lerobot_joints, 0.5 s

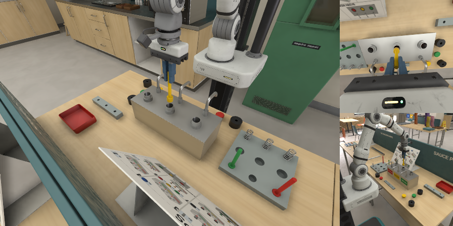R joints -4 20 106 0 53 4, 554 32 279, 0 0 -100, 0 -100 0, 11. Torso joints 580. Base. Camera 903 322 556, -55 -46 -70, -63 78 -2
{"j1.pos": -3.7, "j2.pos": 20.3, "j3.pos": 106.2, "j4.pos": 0.0, "j5.pos": 53.3, "j6.pos": 3.6, "grip.pos": 10, "t1.pos": 580.0, "forward.pos": 0.0, "left.pos": 0.0, "turn_left.pos": 0.0}

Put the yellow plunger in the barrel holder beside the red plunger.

{"j1.pos": -13.5, "j2.pos": 21.3, "j3.pos": 102.5, "j4.pos": 0.0, "j5.pos": 56.0, "j6.pos": 13.4, "grip.pos": 0, "t1.pos": 580.0, "forward.pos": -0.1, "left.pos": 0.0, "turn_left.pos": 0.0}
